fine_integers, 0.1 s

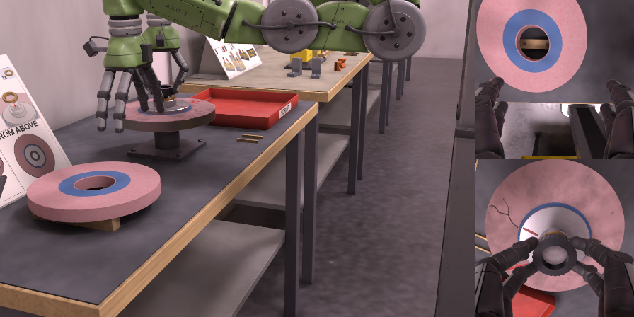R 618 0 166, 0 0 -100, 86 50 0, 39, tips 19 -28 146, 18 28 146, -18 29 146, -18 -30 146. L 511 312 180, 0 0 -100, 0 -100 0, 126, tips 18 74 147, 18 -74 147, -18 -74 147, -18 74 147. Base. Camera -55 1180 439, 36 -88 -33, -93 -37 -2
61764,-3,16603,15634,27243,-53,3939,1902,-2768,14606,1842,2771,14592,-1842,2929,14628,-1842,-2953,14606,51119,31160,18038,31387,3,33,12610,1842,7401,14657,1842,-7407,14654,-1842,-7407,14654,-1842,7408,14653,0,0,0

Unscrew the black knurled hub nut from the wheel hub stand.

61786,-8,16892,10164,29717,-72,2420,1804,-901,14002,1842,161,13677,-1842,176,13672,-1842,-194,13700,51067,31144,18059,31384,3,49,12610,1842,7401,14657,1842,-7407,14654,-1842,-7408,14654,-1842,7409,14653,10,7,0
